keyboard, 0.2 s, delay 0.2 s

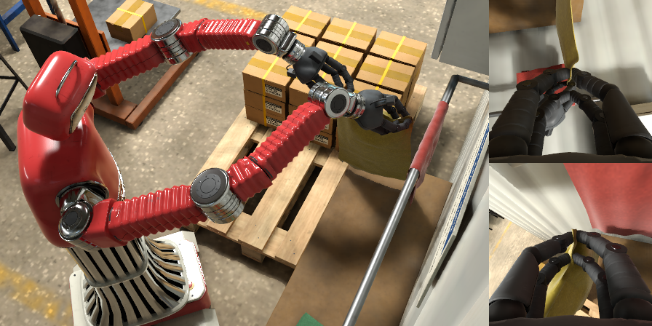R 307 1029 861, 79 57 21, -4 39 -92, 0, tips 18 0 145, 18 12 148, -18 8 148, -18 -6 147. L 176 1001 934, 76 57 -32, 48 -16 86, 0, tips 18 4 148, 18 -7 146, -18 -5 147, -18 4 147. Camera 1352, -6 81 58, 100 8 0

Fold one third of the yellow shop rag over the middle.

R> d3 f1 w6 q1 l1 L> d4 f1 w6
